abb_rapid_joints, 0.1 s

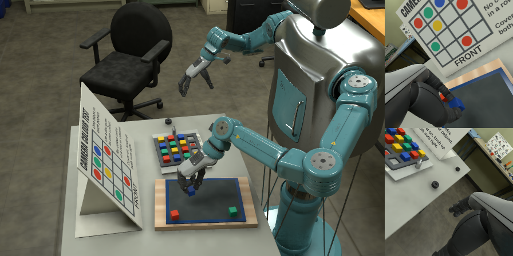R joints -3 51 10 144 44 -93 34, 353 -323 78, -11 0 -99, 99 0 -11, 96, tips 15 -12 123, 21 106 124, 4 106 125. L joints 81 46 -83 110 42 -78 75, 544 203 86, 0 0 -100, -99 -14 0, 7, tips 15 -30 124, 16 -60 125, 6 -44 66. Torso joints 301. Base. Camera 837 1112 1024, -25 -76 -60, -95 30 2
T_ROB_R: MoveAbsJ [-3.3,51.4,10.4,143.8,44.2,-93.0,34.4], vmax, fine, tool0;
T_ROB_R: g_MoveTo 96.0;
T_ROB_R: Set_thumb [15.0,-12.0,123.1];
T_ROB_R: Set_index [21.2,105.7,124.2];
T_ROB_R: Set_middle [4.0,106.3,125.3];
T_ROB_L: MoveAbsJ [81.3,46.5,-82.9,110.2,42.3,-78.1,75.1], vmax, fine, tool0;
T_ROB_L: g_MoveTo 7.5;
T_ROB_L: Set_thumb [15.3,-29.8,124.1];
T_ROB_L: Set_index [15.5,-60.2,125.5];
T_ROB_L: Set_middle [6.5,-44.3,65.7];
Set_torso [301.5];
Set_base [0.0,0.0,0.0];

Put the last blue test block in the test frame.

T_ROB_R: MoveAbsJ [-3.3,51.4,10.5,143.9,44.3,-93.1,34.4], vmax, fine, tool0;
T_ROB_L: MoveAbsJ [81.3,40.1,-83.5,113.0,41.1,-83.3,78.9], vmax, fine, tool0;
T_ROB_L: g_MoveTo 0.0;
T_ROB_L: Set_thumb [16.1,-44.5,119.8];
T_ROB_L: Set_index [17.8,-46.1,120.5];
T_ROB_L: Set_middle [6.4,-44.2,64.0];
Set_base [0.0,0.2,0.0];
